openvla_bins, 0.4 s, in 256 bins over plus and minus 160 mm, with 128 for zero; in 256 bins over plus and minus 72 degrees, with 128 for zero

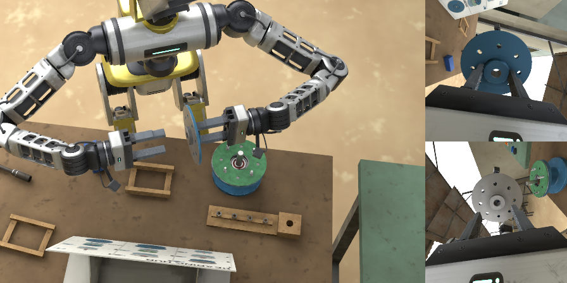R -128 1 1656, 96 -21 20, -6 53 85, 65. L -35 -20 1679, -96 21 -18, 5 -53 -85, 53. Base. Camera 2466, 6 -53 -84

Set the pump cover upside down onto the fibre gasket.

126 129 128 128 128 128 150 128 128 128 128 128 128 100 128 128 128
